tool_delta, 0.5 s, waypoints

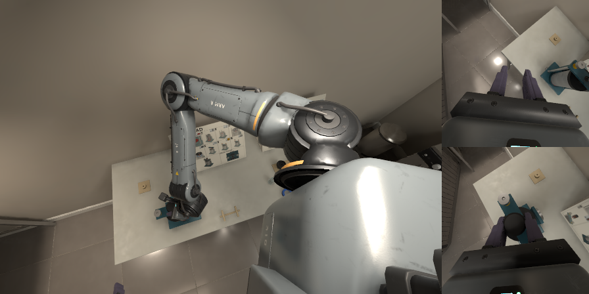R -209 772 90, -58 81 3, 7 1 100, 40. L -346 706 -184, -49 81 33, 56 0 83, 34. Camera 1049, 0 90 44, 100 0 0

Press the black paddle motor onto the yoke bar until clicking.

R503500502500501497461 L500500500
